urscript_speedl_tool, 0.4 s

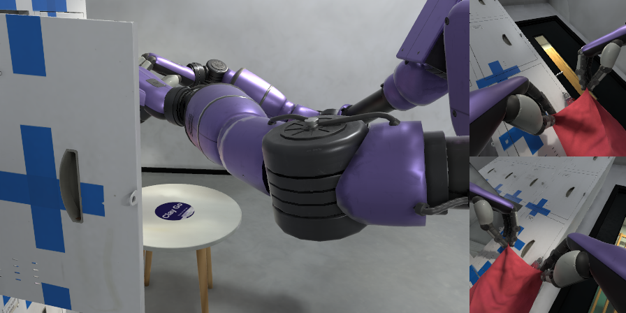R -327 265 1243, -67 62 -42, -53 -78 -32, 0, tips 26 76 218, 37 95 221, 7 86 218, -22 88 213, -48 92 191. L -319 265 1026, -69 62 36, 55 78 -29, 0, tips 27 -74 216, 36 -97 219, 7 -88 218, -22 -90 213, -48 -93 191. Camera 1010, 2 33 94, 100 -6 0

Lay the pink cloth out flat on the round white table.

speedl(in_tool([0.012, -0.061, 0.022, 0.00, 0.00, 0.00]), a=5) # right
rq_move(254) # right
set_thumb([0.000, 0.000, 0.000]) # right
set_index([0.000, 0.000, 0.000]) # right
set_middle([0.000, 0.000, 0.000]) # right
set_ring([0.000, 0.000, 0.000]) # right
set_little([0.000, 0.000, 0.000]) # right
speedl(in_tool([0.014, 0.061, 0.021, 0.00, 0.00, -0.01]), a=5) # left
rq_move(255) # left
set_thumb([0.000, 0.000, 0.000]) # left
set_index([0.000, 0.000, 0.000]) # left
set_middle([0.000, 0.000, 0.000]) # left
set_ring([0.000, 0.000, 0.000]) # left
set_little([0.000, 0.000, 0.000]) # left
